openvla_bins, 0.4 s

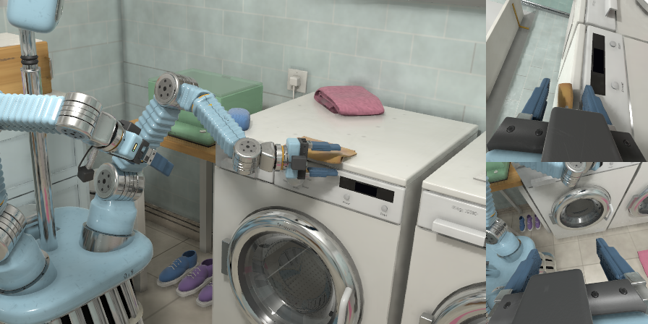R -201 1 1256, 45 38 81, 80 24 -55, 94. L 231 -5 1489, 100 4 9, -6 95 31, 56. Camera 545, 3 -93 -37

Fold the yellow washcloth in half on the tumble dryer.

128 128 128 128 128 128 255 127 129 128 132 129 125 128
